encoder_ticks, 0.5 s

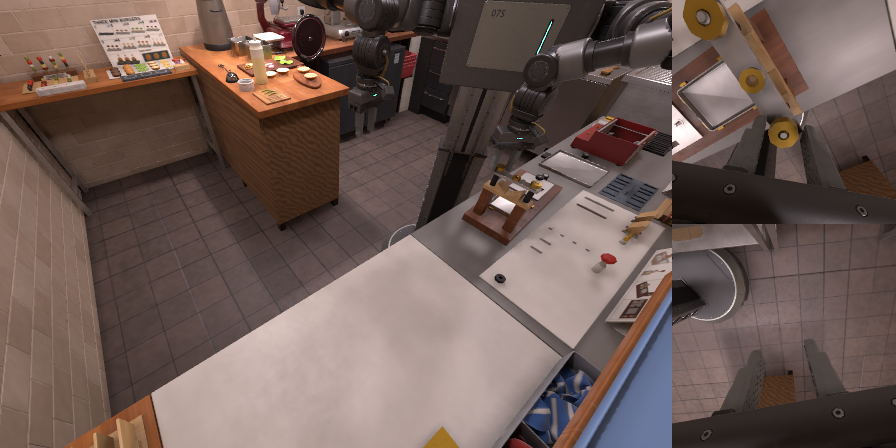R joints 112 53 -112 124 -80 9 96, 431 -351 1182, 0 0 -100, 89 -45 0, 42. L joints 100 3 -114 131 -66 -8 50, 337 71 1088, 1 0 -100, 27 -96 0, 37. Torso joints 935. Base. Camera 1214 -164 1580, -66 -24 -71, -34 94 0
3324,2657,778,3463,1143,2147,3137,42,3183,2080,751,3534,1296,1960,2613,37,935,0,0,2048

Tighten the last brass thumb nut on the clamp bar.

3326,2657,779,3462,1141,2149,3136,42,3181,2085,759,3533,1290,1968,3373,37,934,0,0,2048
